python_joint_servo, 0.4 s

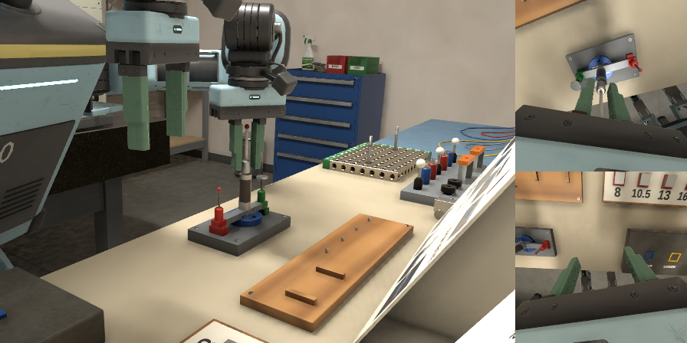R joints 137 34 -81 108 -70 103 -103, 440 -131 212, 0 0 -100, 0 -100 0, 70. L joints 118 32 -73 110 94 -105 -148, 455 123 122, 0 0 -100, -73 -69 0, 22. Torso joints 376. Camera 696 -588 310, -29 92 -26, 95 31 4
right.servo_j([2.394, 0.597, -1.414, 1.881, -1.217, 1.795, -1.792])
right.gripper.move(0.070)
left.servo_j([2.055, 0.566, -1.280, 1.926, 1.648, -1.840, -2.588])
left.gripper.move(0.022)
torso.move(0.376)

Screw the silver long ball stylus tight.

left.servo_j([2.055, 0.566, -1.280, 1.926, 1.648, -1.840, -2.387])
